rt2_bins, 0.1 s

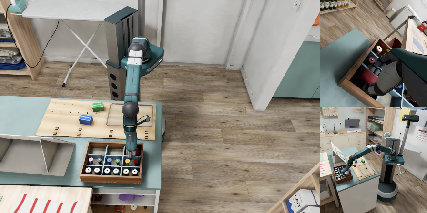R 457 -621 61, -7 12 -99, 52 -85 -13, 33, tips 14 21 124, 21 69 125, 4 70 125. Base. Camera 888 -1149 1133, -33 59 -73, 84 54 6

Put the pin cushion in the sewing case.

0 128 128 128 128 128 128 205 128 124 129 128 131 129 128 130 129 128 128 128
